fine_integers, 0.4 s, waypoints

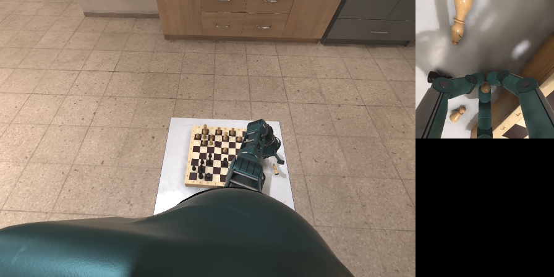R 562 -86 421, 0 0 -100, -25 97 0, 6, tips 0 -10 152, 11 6 152, -11 6 152. Camera 93 23 1264, 49 17 -86, 34 -94 0
56236,-8644,42125,-4031,31122,36,642,0,-1011,15165,1051,607,15169,-1064,614,15175

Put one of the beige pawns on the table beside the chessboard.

56231,-8638,41986,-4053,31130,47,1855,0,-1855,15180,1675,978,15181,-1696,990,15191
